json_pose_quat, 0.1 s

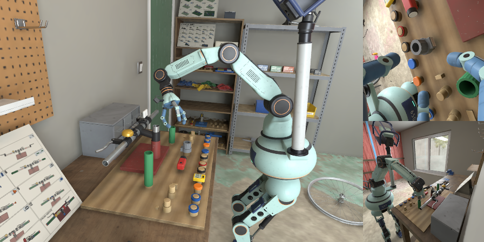R 463 212 1029, -45 49 -75, 32 -70 -64, 71, tips 0 -44 147, 38 22 146, -38 22 147. Base. Camera 267 1244 1410, 16 -93 -34, -98 -18 5
{"arm": {"position": [0.463, 0.212, 1.029], "rotation": [0.312, -0.906, -0.233, 0.165], "gripper": 0.071, "thumb": [0.000, -0.044, 0.147], "index": [0.038, 0.022, 0.146], "middle": [-0.038, 0.022, 0.147]}, "base": [0.000, 0.000, 0.000]}

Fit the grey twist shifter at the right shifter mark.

{"arm": {"position": [0.444, 0.229, 1.016], "rotation": [0.202, -0.937, -0.153, 0.240], "gripper": 0.072, "index": [0.039, 0.022, 0.147]}, "base": [0.000, 0.000, 0.001]}
